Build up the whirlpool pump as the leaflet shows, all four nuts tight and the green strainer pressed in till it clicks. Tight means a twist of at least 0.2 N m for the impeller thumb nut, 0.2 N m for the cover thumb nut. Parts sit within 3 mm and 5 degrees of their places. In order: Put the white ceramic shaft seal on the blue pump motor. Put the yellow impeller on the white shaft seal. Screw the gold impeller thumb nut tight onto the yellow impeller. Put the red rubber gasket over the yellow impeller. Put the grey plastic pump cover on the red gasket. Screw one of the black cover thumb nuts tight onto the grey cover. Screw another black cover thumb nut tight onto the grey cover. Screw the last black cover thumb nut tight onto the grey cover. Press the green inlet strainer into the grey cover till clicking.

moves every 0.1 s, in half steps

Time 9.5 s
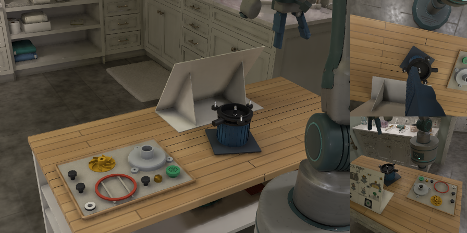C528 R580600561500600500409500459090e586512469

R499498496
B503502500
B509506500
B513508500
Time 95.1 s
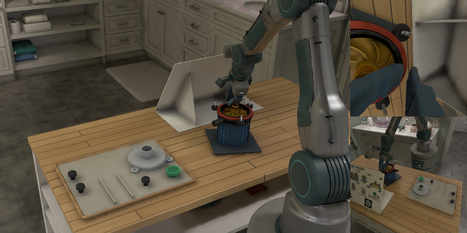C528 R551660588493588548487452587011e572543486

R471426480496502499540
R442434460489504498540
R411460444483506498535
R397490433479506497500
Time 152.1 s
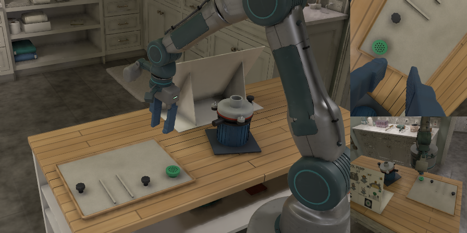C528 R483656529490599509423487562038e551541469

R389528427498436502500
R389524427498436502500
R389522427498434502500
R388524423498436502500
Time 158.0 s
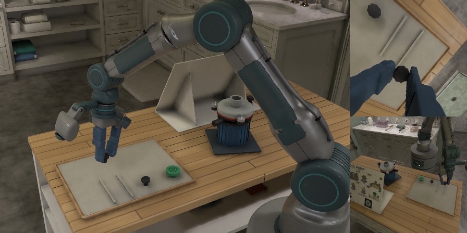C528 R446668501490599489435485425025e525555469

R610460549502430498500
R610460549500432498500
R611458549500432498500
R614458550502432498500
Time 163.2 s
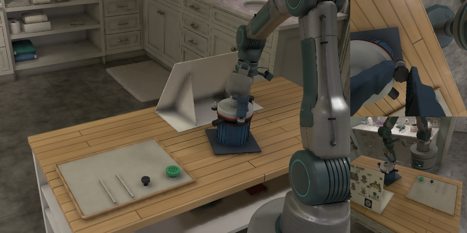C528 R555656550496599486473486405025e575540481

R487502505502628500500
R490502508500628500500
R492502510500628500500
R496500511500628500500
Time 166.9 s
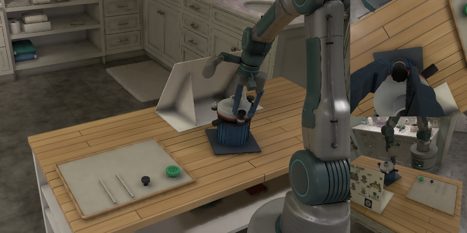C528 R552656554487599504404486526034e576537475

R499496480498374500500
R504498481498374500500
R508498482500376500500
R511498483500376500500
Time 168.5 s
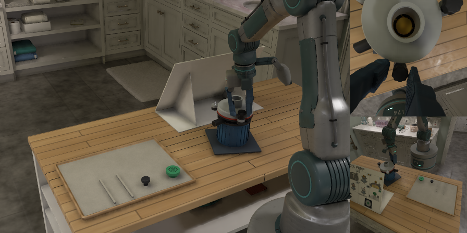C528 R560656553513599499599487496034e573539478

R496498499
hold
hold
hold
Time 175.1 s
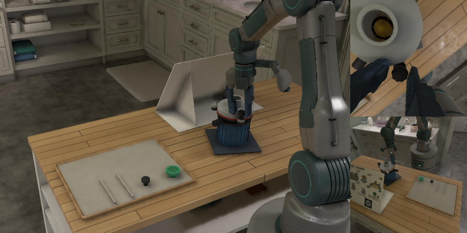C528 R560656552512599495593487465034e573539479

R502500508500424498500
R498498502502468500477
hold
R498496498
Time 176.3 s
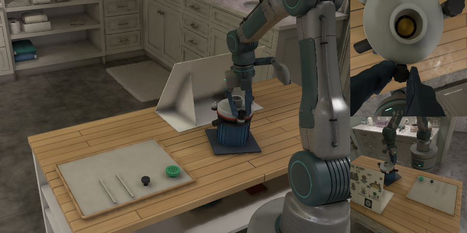C528 R559656553514599500599486498025e572539478

R498494492500548500500
R497496486500596500500
R493496485500624502500
R491496486500626502500
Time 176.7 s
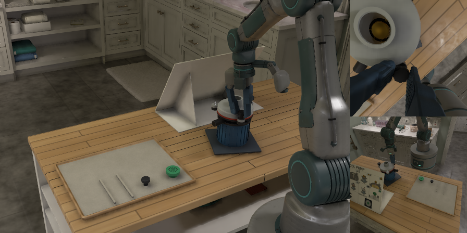C528 R559656551511599491578486439025e572540480

R487496489500626502500
R486496491500624502500
R484496493500624500500
R485496497500624500500
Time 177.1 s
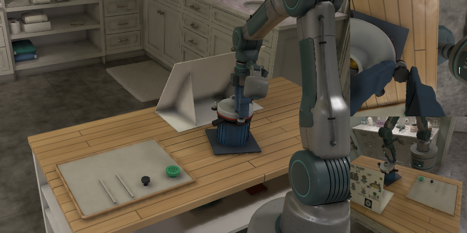C528 R556657550501599486504486401025e573540481

R485494499500624502500
R486494503502624500500
R487494505502624500500
R490496508502624500500
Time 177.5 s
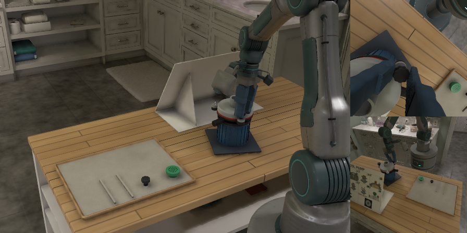C528 R554657551491599489435486425025e575540480

R492496510502624502500
R496496511502626500500
R499496513502626500500
R503496514500624500500
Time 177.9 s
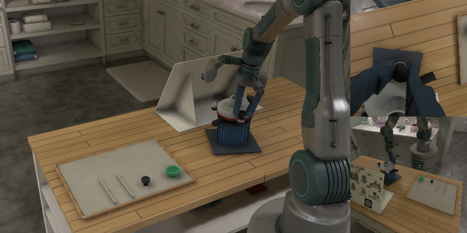C528 R552657554486599501402486513025e576538477

R505496511500624500500
R508496510500624500500
R510496508502622500500
R512496508500620498500
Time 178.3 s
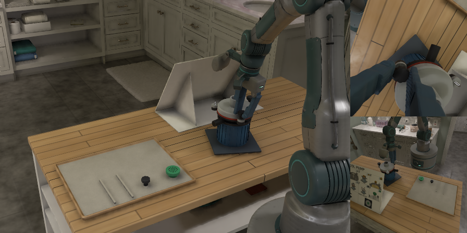C528 R554657556491599510437486576025e576537474

R513494503500618498500
R515494501500618500500
R514494499500620500500
R513494495500624500500
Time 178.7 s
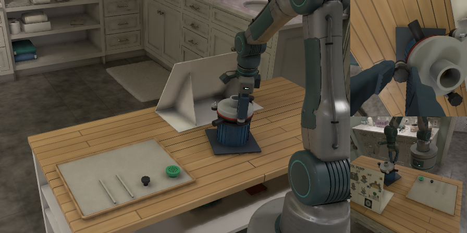C528 R556657557502599513513486598025e575537473

R513494493500626500500
R510494490500622500500
R506494490500586500500
R503494495500540500515
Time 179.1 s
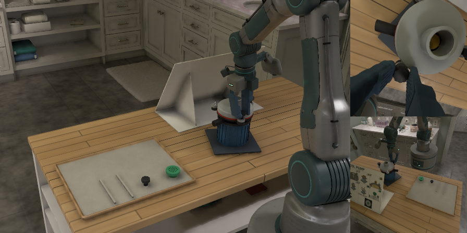C528 R559657555511599508580486558025e573538475

R502492498500508500509
R504488501
hold
hold
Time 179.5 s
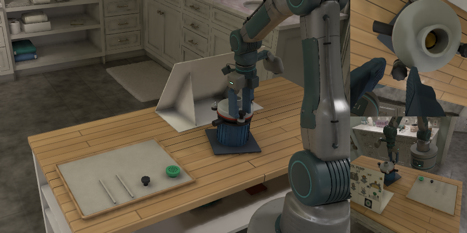C528 R559655556511599508581486557040e573537475

hold
hold
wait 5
R502500498
hold
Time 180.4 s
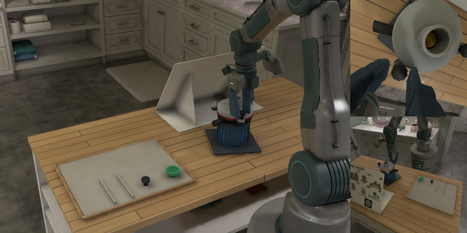C528 R559656556511599508581486558034e573538475

hold
hold
R495496503500452500500
R487496507500404500500
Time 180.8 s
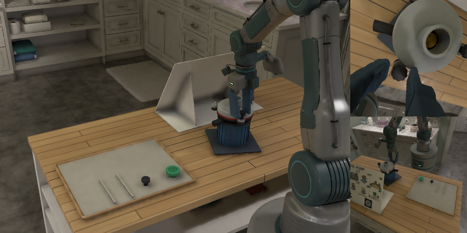C528 R559656556511599508580486559034e574538475

R485498507500378500500
R482498504500376500500
R484498502502374500500
R483496496502374502500
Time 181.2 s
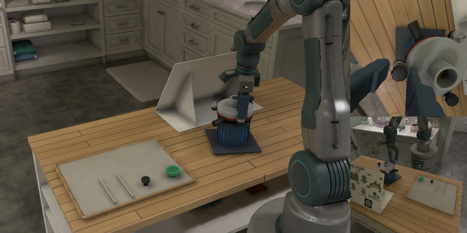C528 R556656558501599513499487599034e575537473

R486498493500376502500
R486498491500376502500
R487498489500374500500
R488498482500374500500
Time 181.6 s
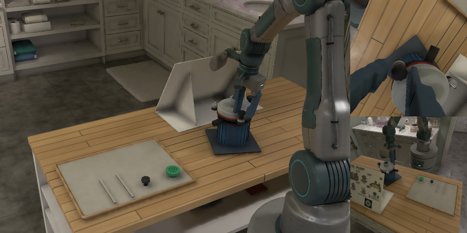C528 R553656556490599509424486564034e576537474

R494498481498376500500
R498498480498376500500
R500498482498376502500
R503498479500374500500
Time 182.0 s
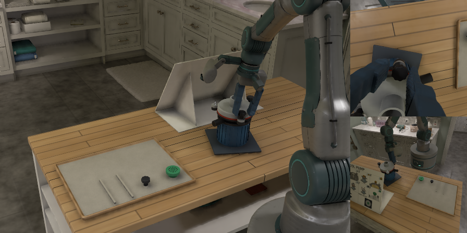C528 R552656553487599498402486483034e576538477

R508498482500374500500
R511498483500374500500
R514498489498376500500
R514498491500376498500
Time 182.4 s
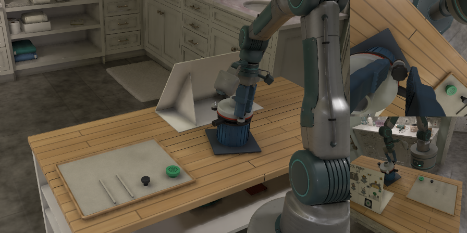C528 R553656550491599490441486420034e575539480

R517498492500376498500
R517498494500376498500
R516498500500376500500
R513500505500376500500
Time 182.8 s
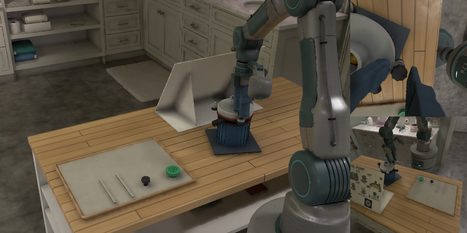C528 R557656549504599487533487407034e574540480

R514500509500376498500
R513500511500376498500
R509498514502376500500
R505498513502384500500
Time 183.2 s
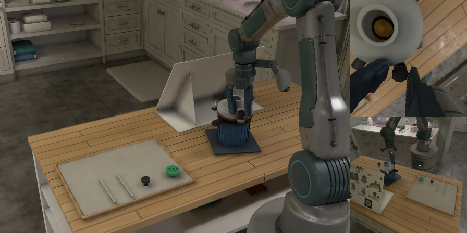C528 R560656552513599494593486465034e573539479

R501498506502424500500
R496498501500468500477
R496498499500496500500
hold
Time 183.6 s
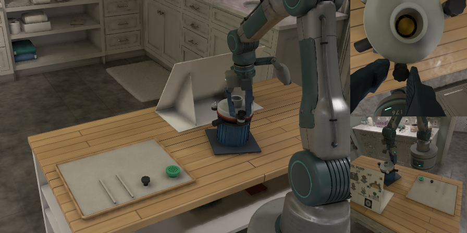C528 R560656553514599499599486499034e572539478

hold
hold
hold
hold
hold
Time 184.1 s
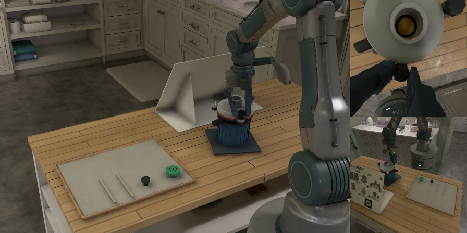C528 R559656553514599499599486498025e572539478

R497498495502548502500
R495498489502596502500
R493498487500624502500
R491498488500626502500
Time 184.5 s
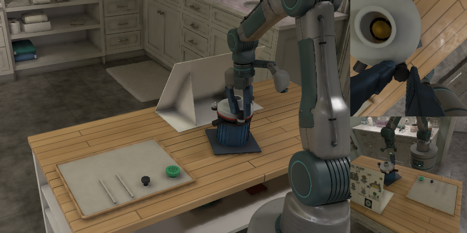C528 R559656551512599493585486449025e572540480

R490498490500628502500
R488498492500628500500
R487498495500626500500
R485498497500626500500
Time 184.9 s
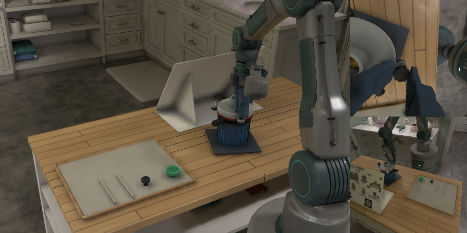C528 R556656550502599486516486402025e573540482

R486498501500626500500
R486498503502626500500
R489498507502626500500
R492498508502626502500
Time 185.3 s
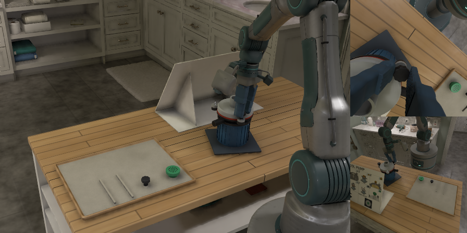C528 R553657551490599490427486433025e575540480

R494500510502626500500
R496500509502624500500
R498500511500624500500
R500500510500624500500
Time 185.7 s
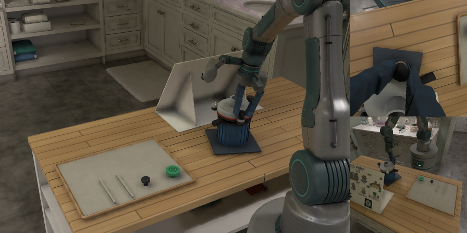C528 R552657554486599501402486512025e576538477

R504500509500626500500
R508500508500624500500
R510500506500622500500
R511500504500620500500
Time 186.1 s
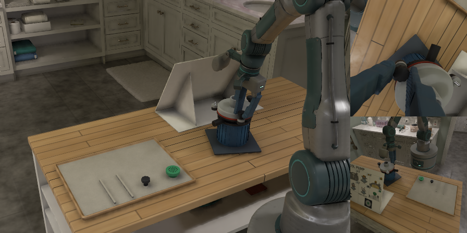C528 R554657556492599511445486582025e576537474

R513500501500620498500
R512500499500618498500
R514500497500620500500
R513500495500624500500
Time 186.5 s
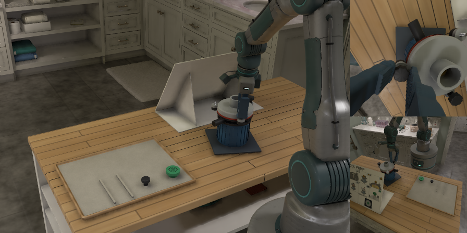C528 R557657557502599514513486598025e575537473

R512500491500624500500
R510500490500622500500
R506498492500586500500
R503498495500540500515
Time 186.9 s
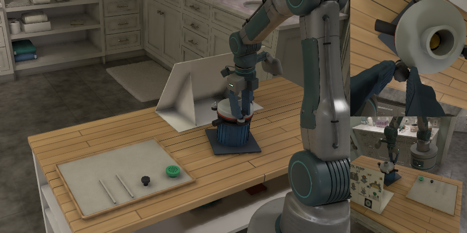C528 R559657555511599509579486560025e573538475

R502496500500508500509
R502492502
R504490499
hold
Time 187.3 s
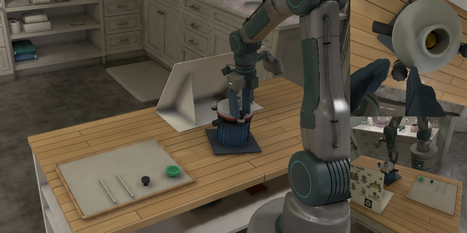C528 R559656556511599508581486557034e573538475

hold
hold
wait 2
R495500503500452500500
R489500507500404500500
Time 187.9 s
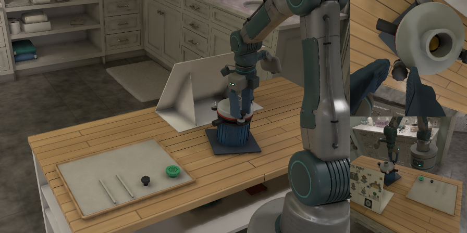C528 R559656556510599509575486565034e574537475

R485498505500376500500
R482496504500376500500
R482496500500374500500
R483498498500374500500
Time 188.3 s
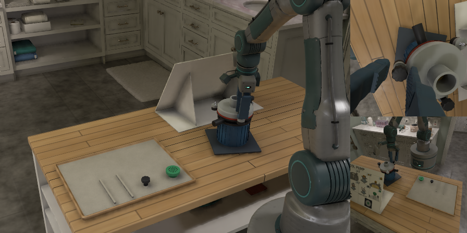C528 R556656557501599513500487599034e575537473

R484498493500374502500
R486498491500376502500
R487498487500376502500
R488498484500376502500
